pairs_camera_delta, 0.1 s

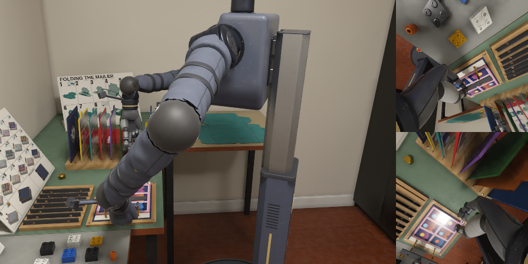R -266 50 1238, 7 89 -46, -10 46 88, 17, tips 15 31 125, 23 63 125, 6 63 125, -10 40 66, -21 39 59. L -237 212 1011, -12 -22 97, -10 -97 -23, 0, tips 15 -39 124, 16 -53 125, 6 -45 63, -10 -42 56, -22 -41 51. Base. Camera 631, 2 -94 -35

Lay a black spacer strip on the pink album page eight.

R: position x=-2 y=-8 z=+0 rotation rx=+1.8 ry=-2.0 rz=+1.3 grip=-3 thumb thumb_x=+0 thumb_y=+3 thumb_z=-1 index index_x=+0 index_y=-2 index_z=-1 middle middle_x=+0 middle_y=-1 middle_z=-1 ring ring_x=+0 ring_y=+0 ring_z=+0 little little_x=+0 little_y=+1 little_z=-1 | L: position x=+1 y=+3 z=+2 rotation rx=+0.1 ry=-0.2 rz=+0.6 thumb thumb_x=+1 thumb_y=-6 thumb_z=-2 index index_x=+1 index_y=+7 index_z=-3 middle middle_x=+0 middle_y=+0 middle_z=+0 ring ring_x=+0 ring_y=+0 ring_z=+0 little little_x=+0 little_y=+0 little_z=+0 | base forward=+0 left=+0 turn_left=+0.0
